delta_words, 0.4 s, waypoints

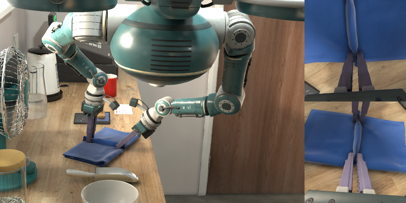R -76 676 1562, -64 73 25, 36 0 93, 7. L -187 677 1606, -10 99 4, -36 0 -93, 8. Camera 697, 2 31 95, 100 -5 0

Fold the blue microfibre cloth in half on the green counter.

R right 8 up 27 away 16 tipnear 1 tipright 1 close 3 L right 7 up 29 away 9 tipaway 0 close 2
